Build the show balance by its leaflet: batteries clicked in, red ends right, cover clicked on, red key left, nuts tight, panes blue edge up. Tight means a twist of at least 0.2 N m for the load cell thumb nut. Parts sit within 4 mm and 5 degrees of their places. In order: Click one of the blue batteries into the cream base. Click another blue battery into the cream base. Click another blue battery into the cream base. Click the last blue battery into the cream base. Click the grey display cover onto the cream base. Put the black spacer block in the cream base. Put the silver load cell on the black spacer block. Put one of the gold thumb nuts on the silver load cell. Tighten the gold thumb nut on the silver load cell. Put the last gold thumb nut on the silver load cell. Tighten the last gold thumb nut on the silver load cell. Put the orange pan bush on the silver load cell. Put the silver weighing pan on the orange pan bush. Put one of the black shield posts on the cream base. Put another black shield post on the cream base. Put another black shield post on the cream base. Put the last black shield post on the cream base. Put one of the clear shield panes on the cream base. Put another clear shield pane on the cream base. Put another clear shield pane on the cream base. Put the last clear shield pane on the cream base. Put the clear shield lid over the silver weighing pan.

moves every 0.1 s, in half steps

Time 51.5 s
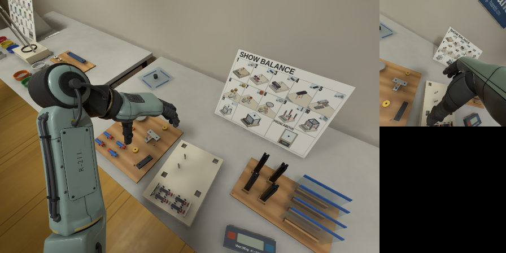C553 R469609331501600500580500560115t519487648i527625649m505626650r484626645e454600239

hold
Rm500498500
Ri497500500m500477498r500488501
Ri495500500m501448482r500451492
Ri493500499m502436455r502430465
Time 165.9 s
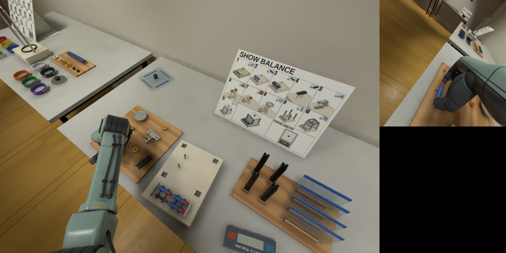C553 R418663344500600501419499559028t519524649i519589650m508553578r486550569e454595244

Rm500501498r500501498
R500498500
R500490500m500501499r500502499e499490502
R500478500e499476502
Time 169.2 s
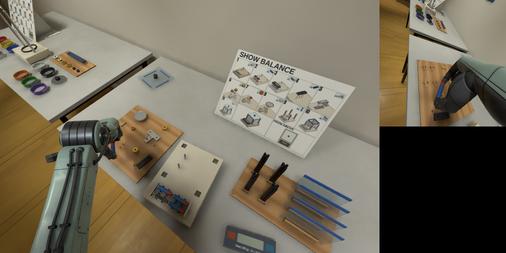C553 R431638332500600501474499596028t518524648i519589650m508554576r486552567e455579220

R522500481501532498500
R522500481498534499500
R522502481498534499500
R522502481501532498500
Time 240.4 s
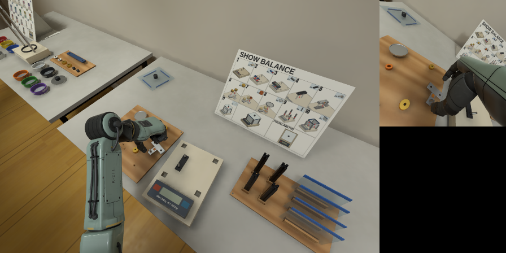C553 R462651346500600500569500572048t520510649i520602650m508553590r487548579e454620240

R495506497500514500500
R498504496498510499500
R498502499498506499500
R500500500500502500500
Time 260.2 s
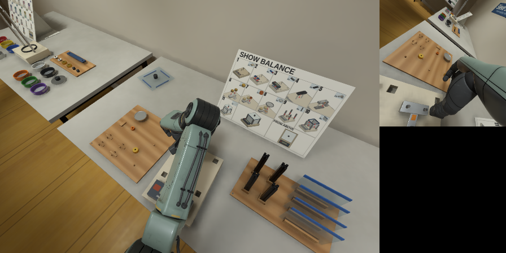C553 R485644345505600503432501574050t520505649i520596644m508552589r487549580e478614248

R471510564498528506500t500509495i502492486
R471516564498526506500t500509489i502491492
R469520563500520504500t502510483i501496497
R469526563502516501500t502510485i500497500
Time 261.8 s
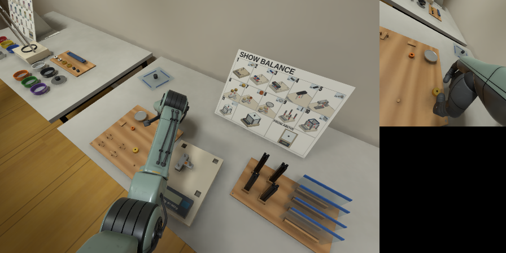C553 R470659376500600501458499591020t522528628i523582630m508552589r487548579e471602265

R500506500
R500510500
R500514500
R499518502
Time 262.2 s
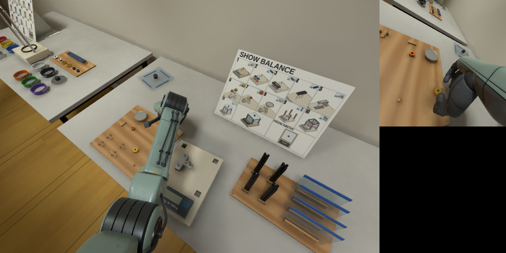C553 R470662376500600501458499591020t522529629i523584630m508552590r487548580e471602265

R499520502
R498520499
R498518499
R500516500
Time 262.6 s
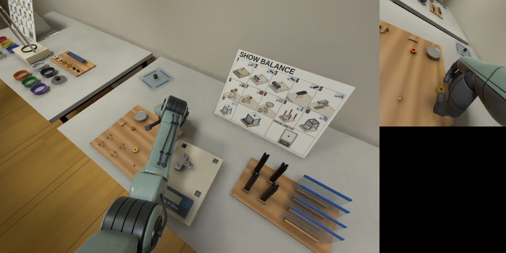C553 R470666376500600501458499591020t522529629i523584630m508552590r487548580e471602266

R500510500
R501506498
hold
R500500500
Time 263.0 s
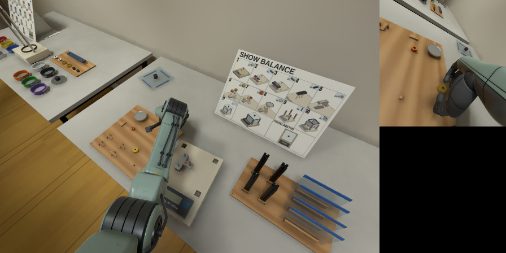C553 R470668376500600501458499591020t522529629i523584630m508552590r487548580e471602266

hold
hold
hold
R500502500
hold
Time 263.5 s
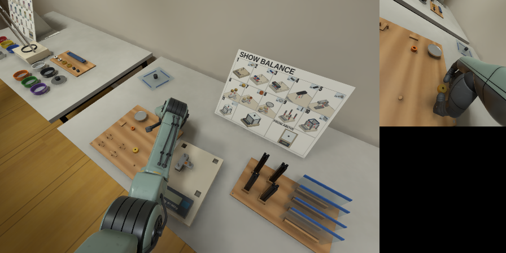C553 R470668376500600501458499591020t522529629i523584630m508552590r487548580e471602266

R500502500
R500502500
R501502498
R500502500
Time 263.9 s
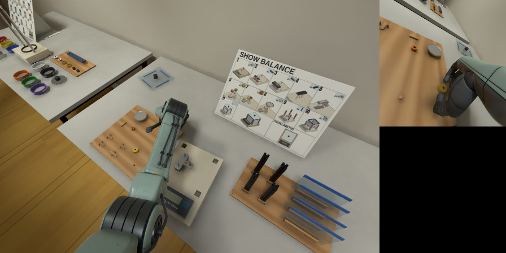C553 R470668376500600501458499591020t522529629i523584630m508552590r487548580e471602266

R500504500
hold
hold
R500504500
hold
R500500500i500500501
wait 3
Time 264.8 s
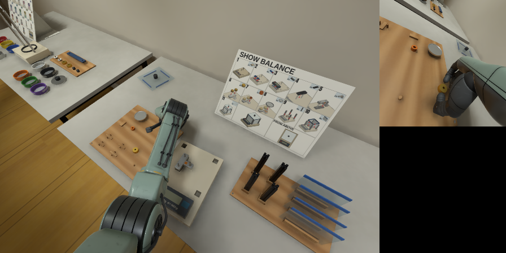C553 R470668376500600501458499591020t522529629i523583630m508552590r487548580e471602266

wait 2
Rt500502500i500498500
R501500498t500505500i500495500
hold
Ri501495500
Rt500502500i501495500
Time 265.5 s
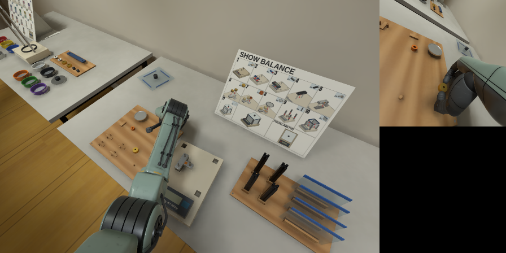C553 R470669376500600501458499591013t522533629i523579630m508552590r487548580e471602266

Ri501495500
Ri499500500
R498502499t500500499i500499499m500500499r500500499
Rt500502498i500498498m500499496r500500496
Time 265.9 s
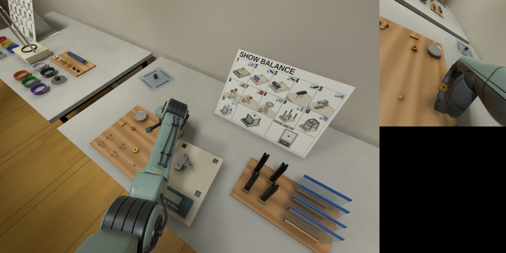C553 R470669376500600501458499591011t522534629i524576630m508552589r487548580e471602266

R500502500
Rt501503499i501496499m500500496r500500496
Rm500500496r500500497
R500502500t500502500m500500496r500500497
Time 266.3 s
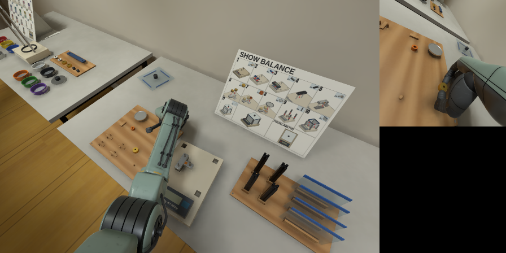C553 R470669376500600501458499591009t523535628i524575630m508552584r487548575e471602266

Rm500500496r500500497
Rm500500496r500501497
hold
Rm500501498r500501498
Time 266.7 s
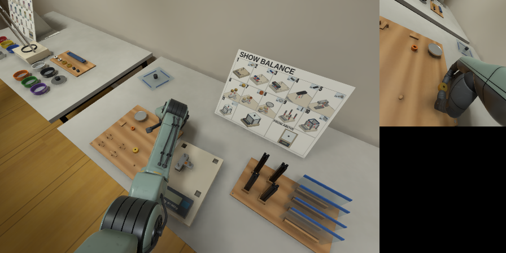C553 R470669376500600501458499591009t523536628i524575630m508552579r487549571e471602266

hold
R500504500r500501498
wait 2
R500498500
R500494500
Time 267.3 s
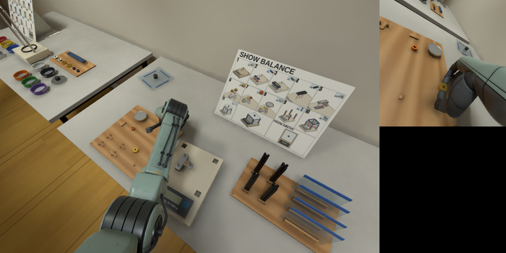C553 R470669376500600501458499591009t523536629i524575630m508553578r487550569e471602266

R500490500
R500484500
R501480498
R500480500
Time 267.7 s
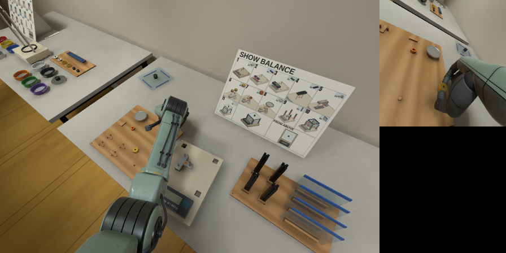C553 R470665376500600501458499591009t523536629i524575630m508553578r487550569e471602266

R500480500
R500482500
R500484500
R500486500
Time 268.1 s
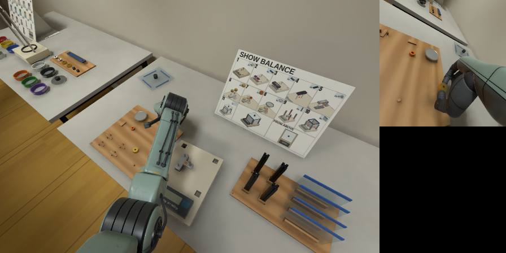C553 R470661376500600501458499591009t523536629i524575630m508553578r487550569e471602265

R500490500
hold
hold
R502492497
